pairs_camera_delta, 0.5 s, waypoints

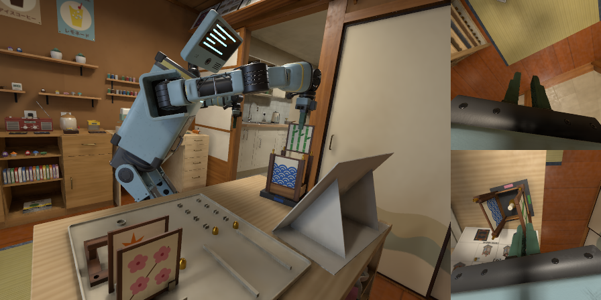R 337 -103 908, -10 98 20, 60 -10 80, 4. L 67 -174 1523, -9 98 20, -3 -20 98, 20. Base. Camera 360, 9 -98 -19

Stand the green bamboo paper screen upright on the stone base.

R: position x=-7 y=+75 z=+15 grip=-4 | base forward=+0 left=+0 turn_left=+0.0
